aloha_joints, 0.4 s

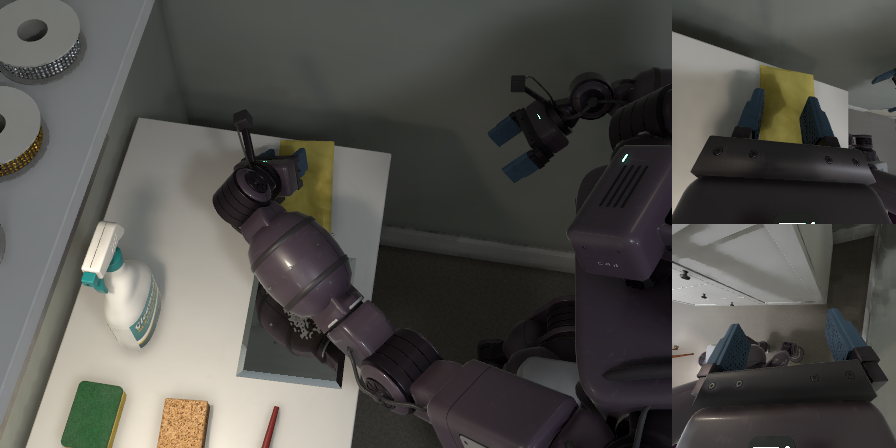R joints -36 25 33 144 -96 46 -26, 320 -388 792, 67 38 -64, 23 -92 -31, 94. L joints 84 -11 -9 56 55 -82 139, 698 -276 839, -22 -80 -56, -94 4 33, 46. Torso joints 108. Camera 544 427 1924, 4 -48 -88, -99 -15 3
[1.471, -0.184, -0.157, 0.978, 0.963, -1.426, 2.424, 0.49, -0.621, 0.445, 0.573, 2.509, -1.670, 0.803, -0.460, 1.00, 0.108]

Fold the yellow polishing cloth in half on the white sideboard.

[1.427, -0.156, -0.231, 1.128, 0.901, -1.386, 2.452, 0.49, -0.621, 0.445, 0.573, 2.509, -1.670, 0.803, -0.460, 1.00, 0.108]
